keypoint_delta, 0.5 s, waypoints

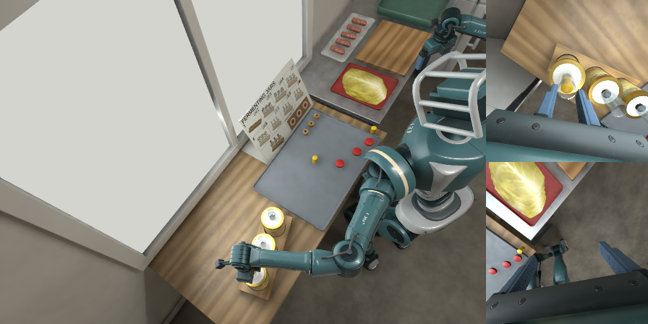R 617 1115 1030, 0 100 0, 94 0 34, 110. L -165 1171 218, 0 100 0, 17 0 98, 33. Base. Camera 1400, -14 87 48, 99 16 0

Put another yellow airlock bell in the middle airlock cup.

L512468548502499505498499496
